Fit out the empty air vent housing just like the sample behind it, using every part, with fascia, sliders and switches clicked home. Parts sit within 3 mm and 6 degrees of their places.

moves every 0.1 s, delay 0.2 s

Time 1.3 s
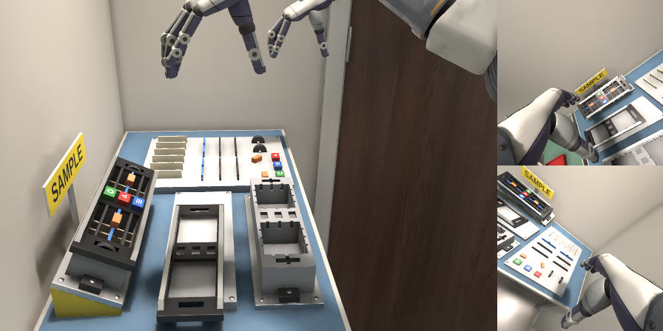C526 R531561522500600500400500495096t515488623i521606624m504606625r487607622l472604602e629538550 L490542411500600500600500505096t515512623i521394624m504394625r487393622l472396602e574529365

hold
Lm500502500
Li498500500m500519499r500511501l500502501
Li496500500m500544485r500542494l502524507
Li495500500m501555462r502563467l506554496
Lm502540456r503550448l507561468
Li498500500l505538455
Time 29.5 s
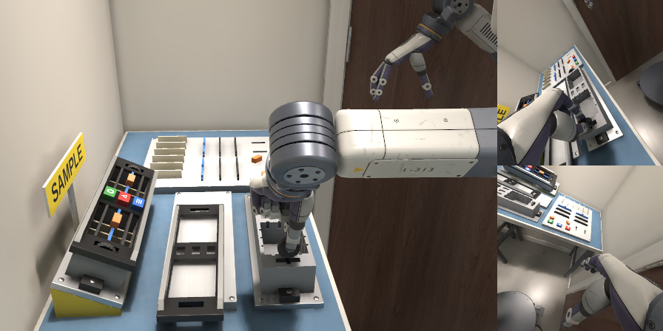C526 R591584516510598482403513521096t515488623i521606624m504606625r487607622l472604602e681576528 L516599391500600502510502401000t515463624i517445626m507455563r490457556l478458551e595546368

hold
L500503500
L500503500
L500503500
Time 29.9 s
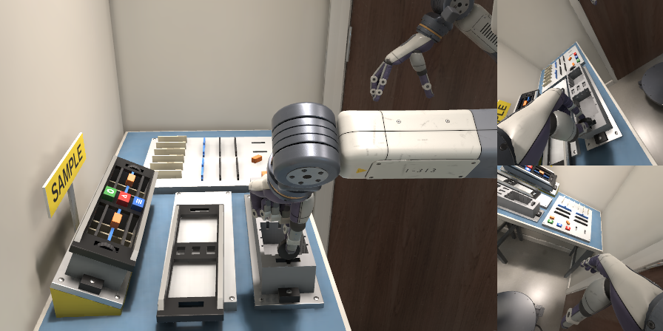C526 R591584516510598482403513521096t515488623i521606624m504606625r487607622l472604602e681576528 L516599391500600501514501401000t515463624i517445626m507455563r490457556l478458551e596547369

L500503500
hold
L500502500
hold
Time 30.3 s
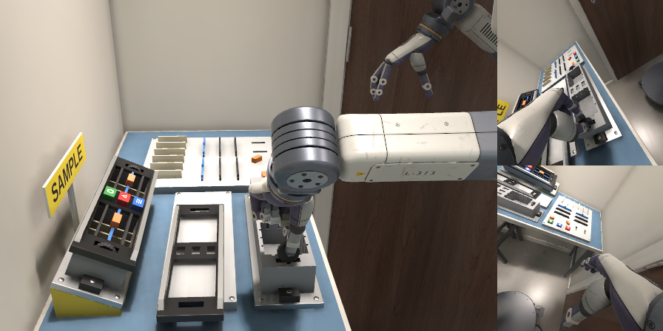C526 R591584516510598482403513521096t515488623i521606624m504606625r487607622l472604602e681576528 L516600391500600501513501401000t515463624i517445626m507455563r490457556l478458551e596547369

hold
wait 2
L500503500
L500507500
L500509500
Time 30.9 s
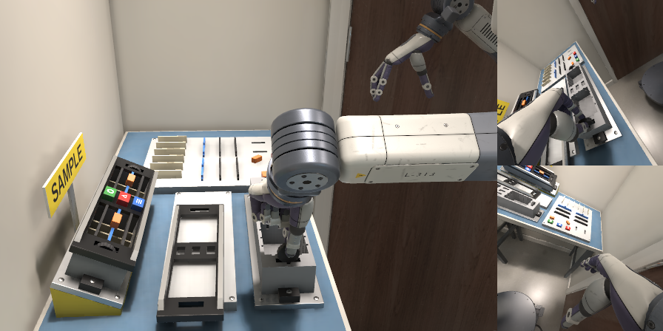C526 R591584516510598482403513521096t515488623i521606624m504606625r487607622l472604602e681576528 L516601391500600501514501401000t515463624i517445626m507455563r490457556l478458551e596547369

L500508500t502490497i502510497
L500505500t500497499i500503499
Lt500501500i500499500
Lt500503500i499497500
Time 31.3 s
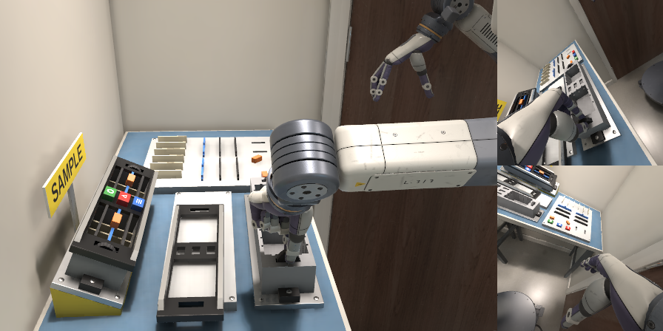C526 R591584516510598482403513521096t515488623i521606624m504606625r487607622l472604602e681576528 L516604391501600501514501401000t515463624i517445626m507455563r490457556l478458551e595548370

Lt500505500i499495500
Lt500506500i499493499m500501505r500502504l500502504
Lt500503500i499495499m500501504r500501504l500501503
Lm500501508r500502507l501502505
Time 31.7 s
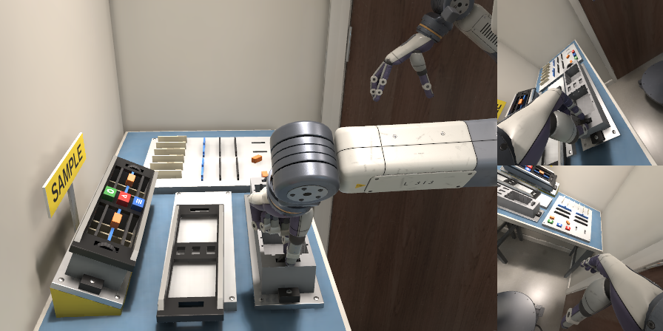C526 R591584516510598482403513521096t515488623i521606624m504606625r487607622l472604602e681576528 L516604391500600501514501401004t515467624i516441626m507455563r490457556l478458551e595548370

Lt500499500l500500503
Lm500499504r500500504l500500503
Li500501500m500500502r500500502l500500502
Lm499500502r500500502
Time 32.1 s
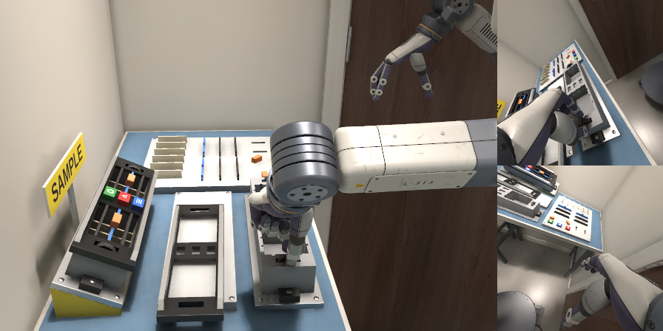C526 R591584516510598482403513521096t515488623i521606624m504606625r487607622l472604602e681576528 L516604391500600501514501401007t515469624i515437625m507457571r490460563l478460556e596548370

Ll500500501
Lm500500502r500500501l500500501
Lm500500501
hold
Ll501501501
hold
L500496500
L500488500
L500486500
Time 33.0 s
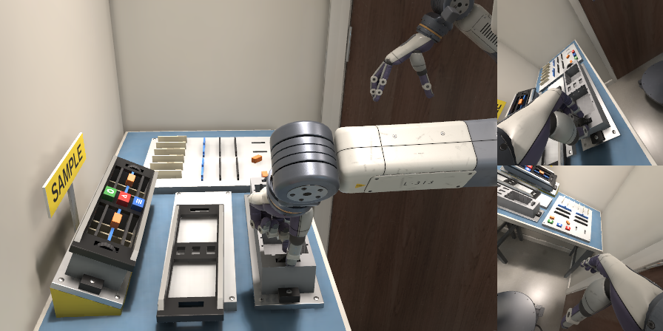C526 R591584516510598482403513521096t515488623i521606624m504606625r487607622l472604602e681576528 L516604391500600501514501401006t515469624i515438625m506457574r490459566l479461560e596548370

hold
hold
L500500500
hold
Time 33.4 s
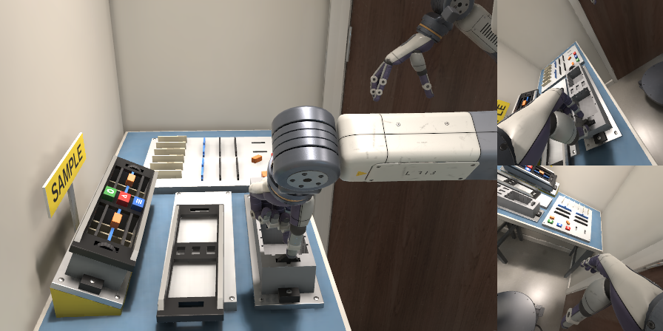C526 R591584516510598482403513521096t515488623i521606624m504606625r487607622l472604602e681576528 L516600391500600501514501401006t515469624i515438625m506457574r490459566l479461560e596547369

hold
Lt500505501i500493502m500500504
Lt500518502i499479503m499496521
Lt500532501i505467501m498473543
Lt500536498i505468498m498449545
Lt500527496i506477496m499448527
Lt500514497i505489497m502462507
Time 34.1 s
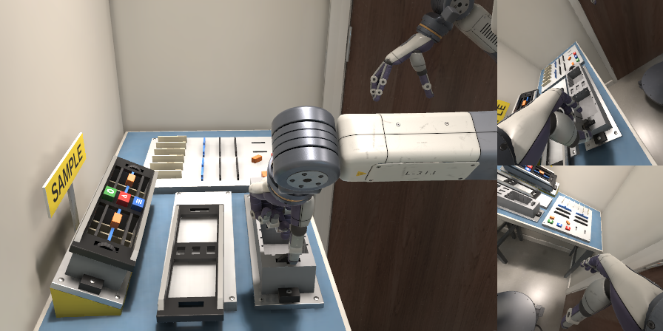C526 R591584516510598482403513521096t515488623i521606624m504606625r487607622l472604602e681576528 L516600391500600501514501401036t515486627i516417628m505452599r490459566l479461560e596547369

Lm502482500
hold
L499499501t500495501i501507501m501507499
L497493506t500488501i500516501m500511499
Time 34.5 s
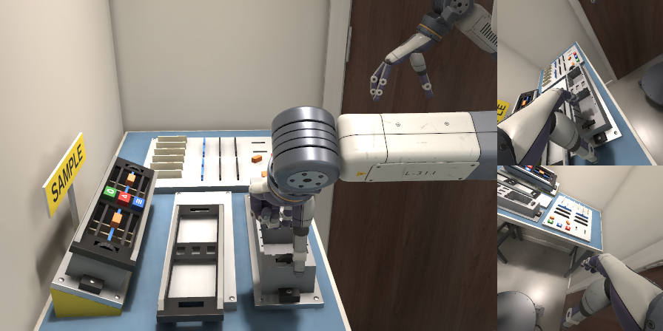C526 R591584516510598482403513521096t515488623i521606624m504606625r487607622l472604602e681576528 L516600391500600501514501401096t515512623i523395624m506396626r490459566l479461560e596547369

L494488512500500501500t500485501i500515501m500511500
L490491522t500487500i500512500m500513500
L485497531t500488500i500512500m500513500
L482502538500501501500t500487500i500512500m500512500
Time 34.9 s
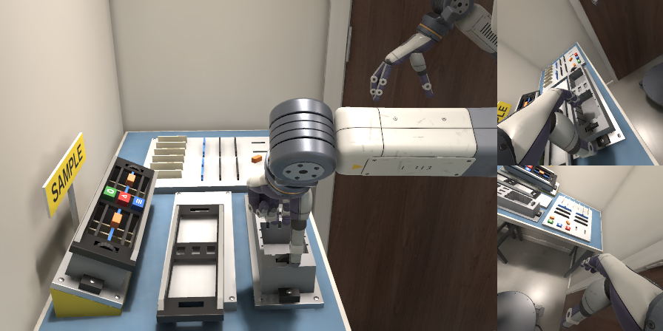C526 R591584516510598482403513521096t515488623i521606624m504606625r487607622l472604602e681576528 L515598393500600501513501401079t515501624i524409625m506405625r490459566l479461560e595547369

L481502538t500487500i500512500m500512500
L482503538t500489500i500512500m500512500
L482502538500501501500t500490500i500512500m500512500
L482502538t500491500i500513500m500512500
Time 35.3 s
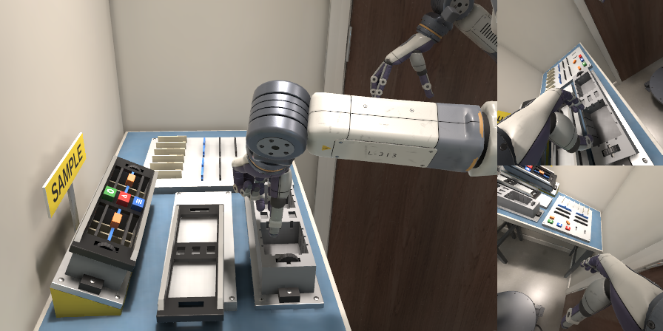C526 R591584516510598482403513521096t515488623i521606624m504606625r487607622l472604602e681576528 L509598407499600501513501401048t515485624i524423626m506420625r490459566l479461560e589550371

L482502538t500490500i500506500m500512500
L482503538500500501500t500490500i500506500m500505500
L482503538t500496500m500504500
L482502537500501501500t500496500
